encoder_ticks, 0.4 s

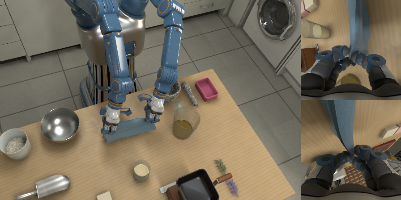R joints -21 65 -39 67 -22 38 30, 675 -251 121, 33 -44 -84, 91 -8 40, 2, tips 0 -12 111, 16 14 115, -15 12 115. L joints -4 71 19 53 -21 39 8, 692 -54 120, 32 -44 -84, -92 8 -40, 1, tips 0 12 111, 14 -12 115, -16 -11 113. Torso joints 256. Camera 1215 -389 1238, -46 28 -84, 40 91 9
1808,2791,1608,2810,1798,2480,2391,2,0,-12,111,16,14,115,-15,12,115,2006,2855,2265,2648,1811,2490,2135,1,0,12,111,14,-12,115,-16,-11,113,256

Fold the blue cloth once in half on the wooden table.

1767,2772,1577,2909,1787,2408,2434,1,0,-1,104,15,2,108,-16,0,107,2014,2805,2246,2770,1800,2403,2159,0,0,2,104,15,0,107,-15,-3,108,256
